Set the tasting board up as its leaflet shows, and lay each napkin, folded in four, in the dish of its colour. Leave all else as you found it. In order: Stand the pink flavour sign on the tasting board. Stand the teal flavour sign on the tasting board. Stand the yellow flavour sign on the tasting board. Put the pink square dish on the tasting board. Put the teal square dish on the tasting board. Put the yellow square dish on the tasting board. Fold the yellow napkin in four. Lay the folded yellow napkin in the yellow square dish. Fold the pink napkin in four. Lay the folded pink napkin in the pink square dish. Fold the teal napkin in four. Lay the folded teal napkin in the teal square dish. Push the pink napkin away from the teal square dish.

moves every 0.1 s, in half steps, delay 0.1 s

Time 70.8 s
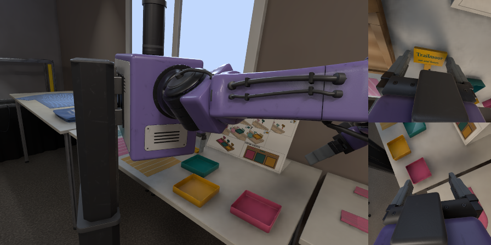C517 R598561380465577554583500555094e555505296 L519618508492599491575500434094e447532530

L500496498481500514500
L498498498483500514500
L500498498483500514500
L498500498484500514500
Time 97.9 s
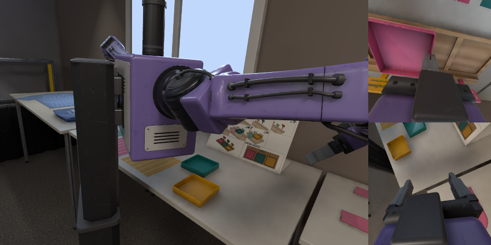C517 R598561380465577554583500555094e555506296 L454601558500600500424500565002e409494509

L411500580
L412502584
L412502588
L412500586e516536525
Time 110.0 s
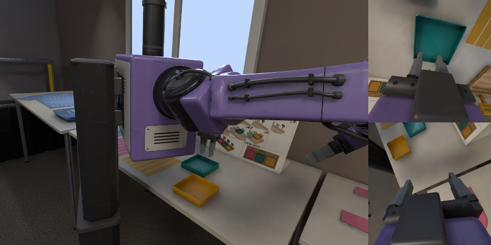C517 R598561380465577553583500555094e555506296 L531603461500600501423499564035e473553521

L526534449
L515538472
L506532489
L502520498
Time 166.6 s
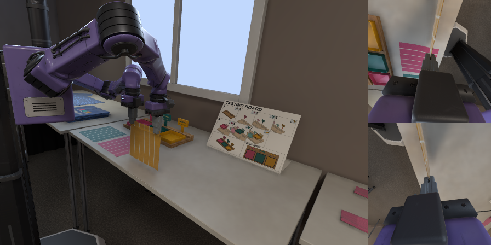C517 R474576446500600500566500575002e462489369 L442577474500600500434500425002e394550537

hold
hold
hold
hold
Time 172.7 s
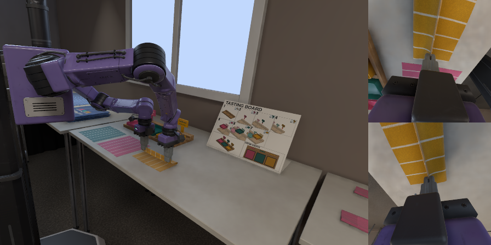C517 R487614458500600500566500575002e473506395 L454615486500600500434500425002e384567532

R488514484 L486520483
R494512489 L489518488
R497512495 L495516495
R500510498 L498512500
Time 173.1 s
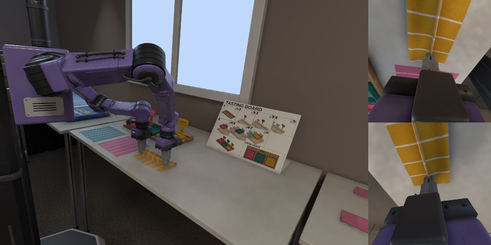C517 R485617456500600500566500575002e473506394 L452618483500600500434500425002e383569531

R500508498
hold
hold
hold
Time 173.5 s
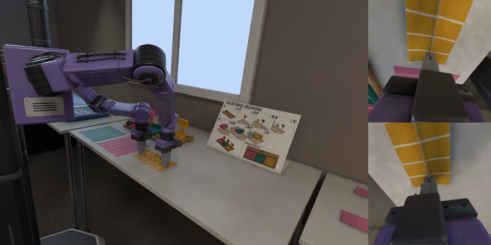C517 R485618456500600500566500575002e473507394 L452619483500600500434500425002e382570530

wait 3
R500500500 L498502500
R500502500
R500504500
R500506500 L500502500
R500506500
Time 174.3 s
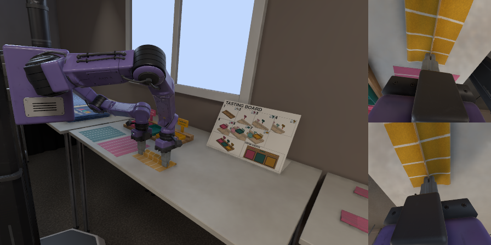C517 R484619456500600500567500575002e473507394 L451619483500600500434500425002e382570530

R498506500 L500504500
hold
hold
hold
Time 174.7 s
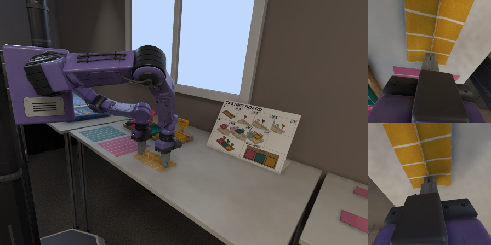C517 R484619456500600500567500575002e474508395 L451620483500600500434500425002e382570530

R500502498500500500514 L498502498500500500514
R497502497500500500509 L497502497500500500509
R497502495 L495502495
R494500493500500500506 L492502493500500500503
R494500493 L492502491
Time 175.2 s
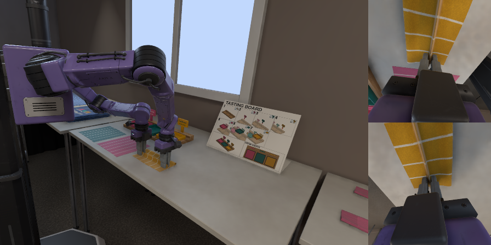C517 R484620455500600500566500575011e474508394 L451620483500600500434500425011e382570530

R494500493500500500508 L494502493500500500506
R494500493 L494502493
R494500493500500500507e500504490 L494502493500500500507
R494500493 L494502491
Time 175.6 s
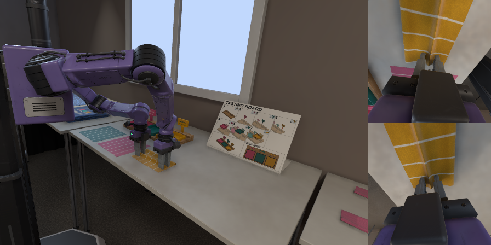C517 R483619454500600500566500575023e473507394 L450620482500600500434500425023e382570530

R494500493500500500506 L494502493500500500506
R495500495 L494502493
R495502495500500500505 L494502493498500500505
R495502495 L494502493
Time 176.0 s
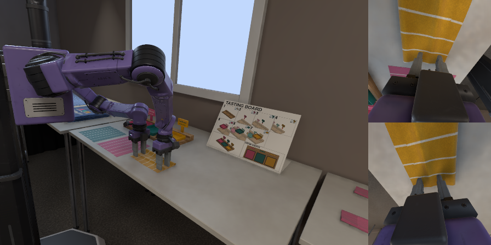C517 R482619453500600500566499575036e473507392 L449620481500600500434500425036e381571530

L495502495
R497502497
hold
L500502498
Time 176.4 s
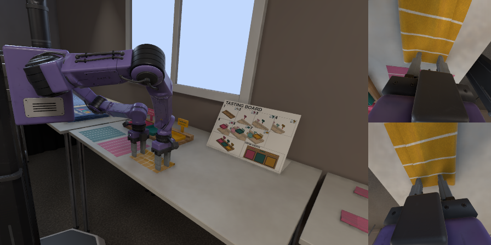C517 R481620452500600500566499575041e473507391 L448620480500600500434500425041e381571530

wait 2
R499502496 L497502497
R497502495 L497502495
R494502493 L494500493
R492502491 L494500491
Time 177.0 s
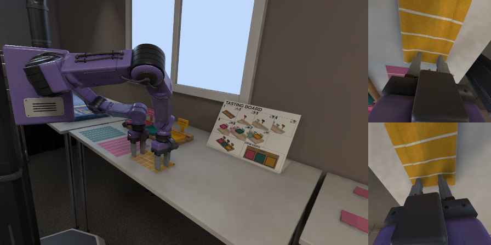C517 R481620452500600500566499575041e473507391 L448620479500600500434500425041e381571530

R492502490 L492500491
R492502490 L492502491e494504493
R492502490 L492500491e496504493
R494502489 L494500489e496504493
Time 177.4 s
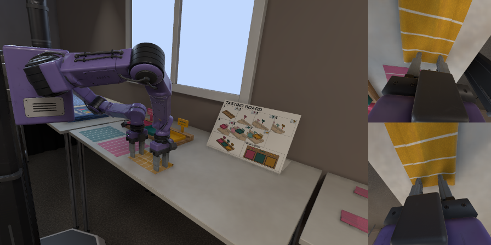C517 R480620450500600500566499575041e473506390 L447620478500600499434500425041e381572530

R493504487 L494500491e499502496
R494504489 L494500491e499502496
R492504491 L494500493
R494504493 L495502495
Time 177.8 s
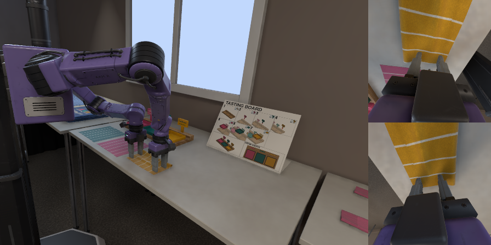C517 R478620448500600500566499575041e473506389 L446620476500600499434500425041e380572529

L495502497
hold
hold
hold
hold
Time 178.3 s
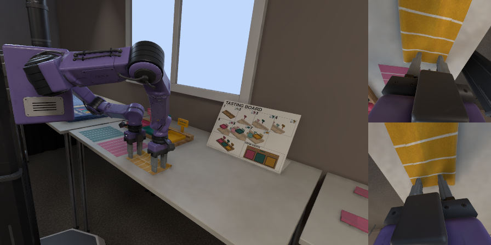C517 R478620448500600500566499575041e473506388 L445620476500600499434500425041e380572529

R498500498 L500496500
R498496500 L500492502
R498488500 L500486502
R500482500500500500519 L500482502502500500520
R498478502502500500500e497494486 L502480500
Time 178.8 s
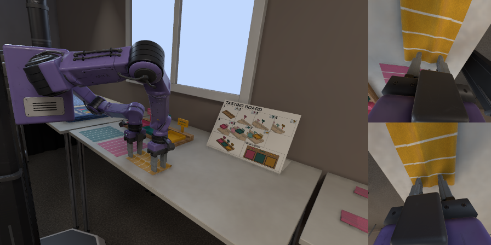C517 R478619448500600500566500575041e473505388 L445618476500600499434500425041e380572529

R499480504503500497540 L506482501503500497540
R500488508505500495533 L511490502505500495500
R500494510507500494500 L515496503507500494503
R500502508 L511504504507500494500
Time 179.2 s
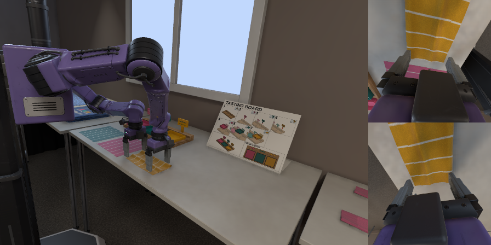C517 R478616449502600502566497575093e472504386 L446616476502600502434503425094e381570530

R501506506 L509508502
hold
hold
hold
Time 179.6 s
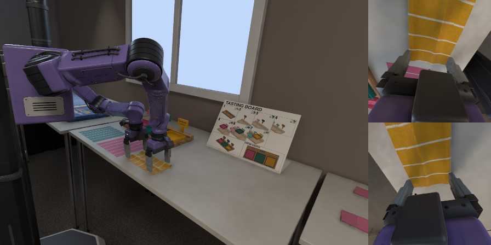C517 R478616450503600504566495575093e472504386 L447617477504600504434506425094e382570529

hold
R500502498 L498502500
R500506498 L498506500
R500508500 L498508500
R500508502 L500510500
R500508502 L500508500
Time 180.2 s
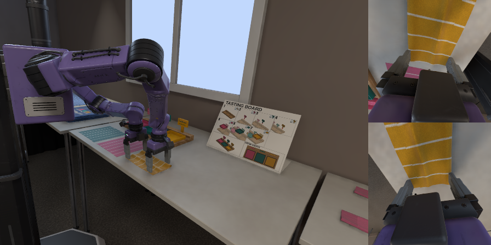C517 R478617449503600504566495575093e472504387 L447618477504600504434506425094e382571529

R500508502 L500508500
R500506500 L500506500
R500506500 L500506500
hold
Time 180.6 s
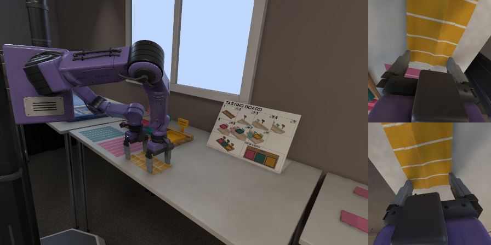C517 R478619450503600504566495575093e473505387 L447619477504600504434506425094e381571528

hold
hold
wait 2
R498500498500500500497 L498502498500500500497
R497500497500500500492 L497502497500500500493
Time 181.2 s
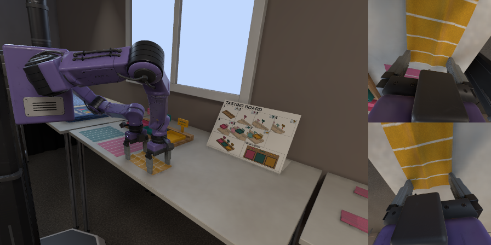C517 R478619450503600504566495575093e473505388 L447619477504600504434505425094e381571528

R495500497
R497500497500500500496 L497502497500500500497
R495502497 L495502497
R495502497500500498496 L495504495500500500496
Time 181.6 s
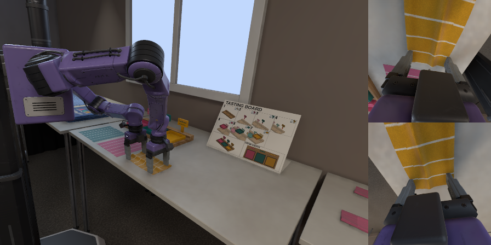C517 R477619449503600504566495575081e473505387 L447619476504600504434505425083e381572528

R495502497 L495502495
R497502495500500500495 L495502495502500500497
R497502495
R496500493 L497502497502500500497
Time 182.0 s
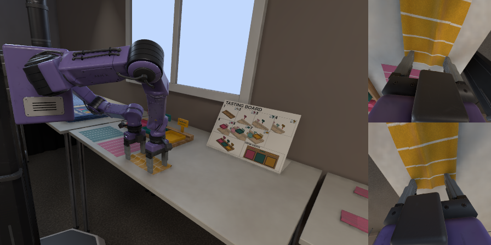C517 R476619448503600504566495575072e473505387 L446619475503600504434505425076e381572528

R497500495 L497502497
R497500497 L497504497
R498502498
R498502498500500500503
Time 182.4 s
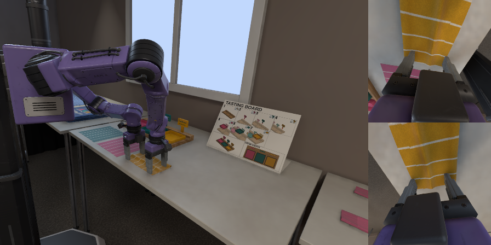C517 R476619447503600504566495575072e472505386 L446619475503600504434505425073e381572528

R498502500500500500503
R500502500500500500494
hold
hold
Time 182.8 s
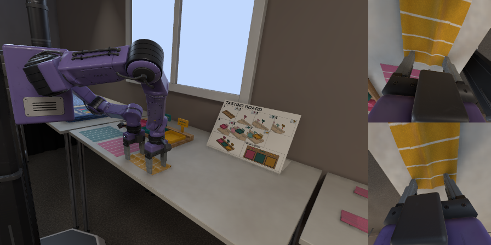C517 R476619447503600504566495575069e472505386 L445619474503600504434505425073e381572528

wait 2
R500502498502500498497 L498504498500500500496
R497502497502500498491 L497506497500500500490
R494502493 L495506495
R494504493502500500494 L495504495502500498494
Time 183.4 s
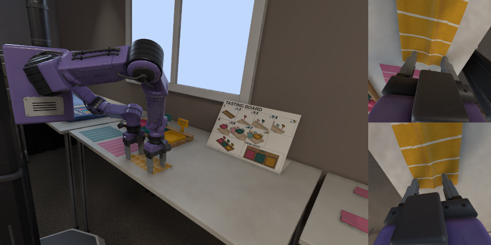C517 R475619447504600504567494574060e472505386 L445620474503600503434505425063e381572528

R494504493 L494504493
R494502493502500500495 L494504493502500500494
R494504493 L494504493502500500500
R497504495502500500494e500506490 L494504493502500500494
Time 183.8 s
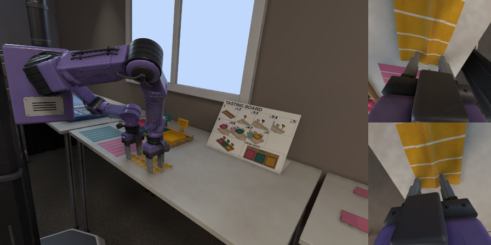C517 R474619446504600505566494574049e472504385 L444620473504600504434506425050e381572528

R497504495e500506490 L494504493
R497504495502500498493e500506490 L494504493502502500493
R494504493 L494504493
R494502493502500498495 L494504493502500498494
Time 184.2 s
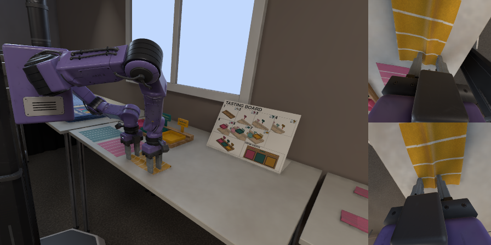C517 R474619445504600505566493574036e472505383 L443620472504600504434506425037e381572527

R494502493 L494504493502500498500
R495502495502500500495 L494504493502500498494
R495502495 L494504493504500499500
R495502495502500498496 L494504493504500499497
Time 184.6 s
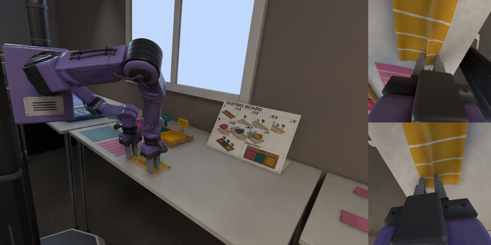C517 R473619444505600506566492574025e472505382 L442620471505600505434508426025e380573527

R497502495502500498500 L494504493
R497502497 L495504495
hold
R500504498
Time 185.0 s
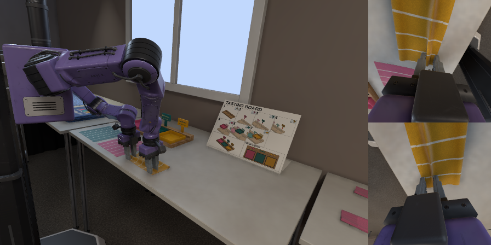C517 R472619443506600507566491574021e471505381 L442620470506600507434509426021e381572527

L500504498
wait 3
R502500500 L500500500
R502496500 L500498500
R502492500 L500494502
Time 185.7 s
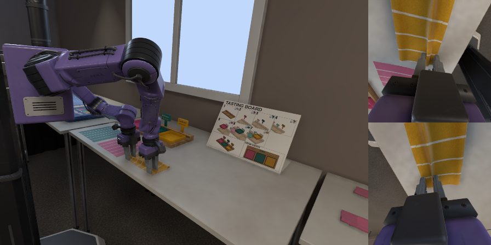C517 R472619443506600507566491574021e471505381 L441620469506600507434509426022e381572526

R500490500498500502497 L500492502498500500497
R500492500495500505500 L500492502495500503500
R500496502491500508497 L502496502491500506495
R504500501490500508500 L503500503490500508500
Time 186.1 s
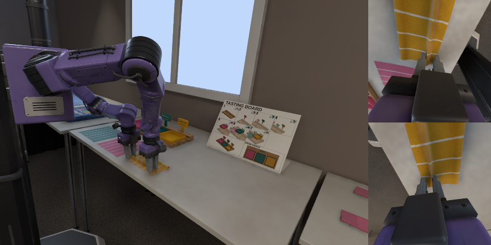C517 R472618443504600505566493574015e471504381 L441618470505600505434507426022e381572527

R504502501490500508500 L505502503490500508500
R502506502 L502506502493500506505
R500508502 L500508500
R498508500 L498508500
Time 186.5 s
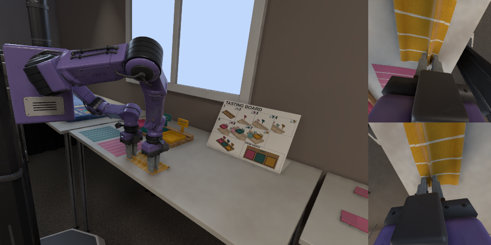C517 R472618443500600500567500575015e472504384 L442619470500600500433500425017e381572527

R500508500500500500505 L498508500
hold
R500504500500500500496
hold
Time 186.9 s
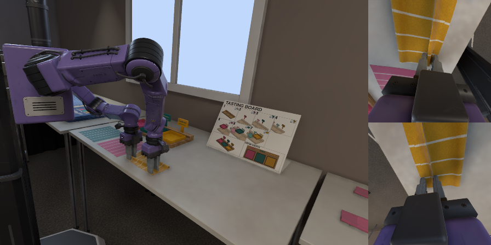C517 R472620443500600500567500575020e472504385 L442620470500600500433500425017e380573527

hold
hold
hold
hold
R500500502500500500505 L500502500500500502504
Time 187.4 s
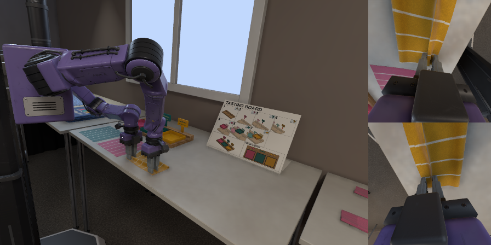C517 R472620443500600500567500575017e472504385 L442620470500600500433500425017e380573527

hold
hold
R502502500
R500502500500500500505 L500502500500500500504
